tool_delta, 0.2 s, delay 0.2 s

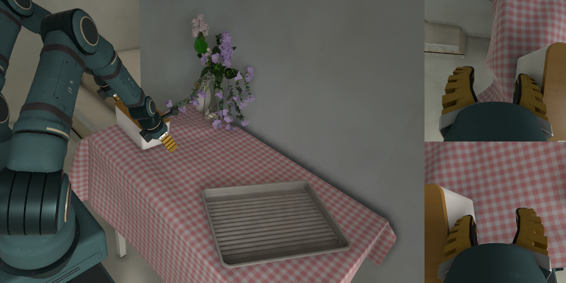R -97 675 939, 35 86 36, 64 6 -76, 64. L -312 674 1195, 42 87 28, 63 -5 -78, 65. Camera 779, 6 57 82, 99 -11 0

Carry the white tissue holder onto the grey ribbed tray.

R503491492501500499503 L505506493499500500503
